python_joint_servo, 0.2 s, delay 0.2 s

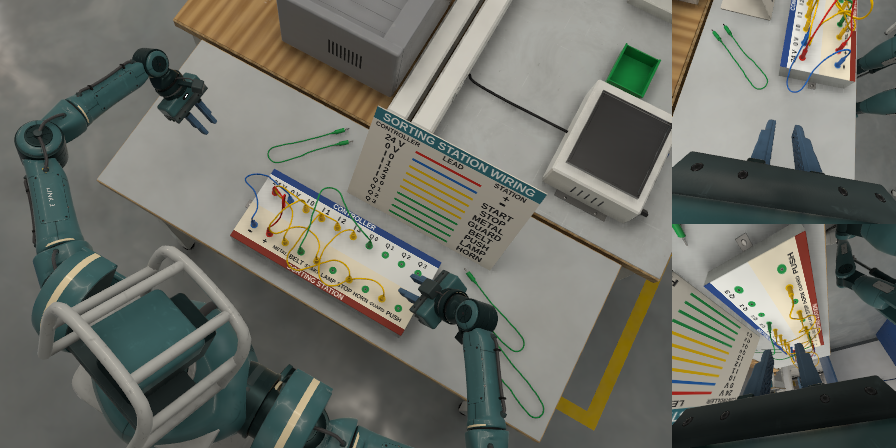R joints 81 83 -94 110 121 -56 -64, 405 -284 221, 14 63 -76, -98 21 0, 30. L joints 85 53 -103 63 128 -73 85, 529 329 167, -4 -53 -85, -100 7 0, 24. Torso joints 475. Base. Camera 110 -253 1511, 25 13 -96, 49 -87 1
right.servo_j([1.416, 1.447, -1.634, 1.923, 2.110, -0.979, -1.125])
right.gripper.move(0.030)
left.servo_j([1.479, 0.930, -1.794, 1.101, 2.242, -1.279, 1.492])
left.gripper.move(0.024)
torso.move(0.475)
base.move(0.000, 0.000, 0.000)

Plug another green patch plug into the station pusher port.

right.servo_j([1.416, 1.447, -1.634, 1.923, 2.111, -0.978, -1.126])
left.servo_j([1.434, 0.897, -1.757, 0.971, 2.305, -1.285, 1.475])
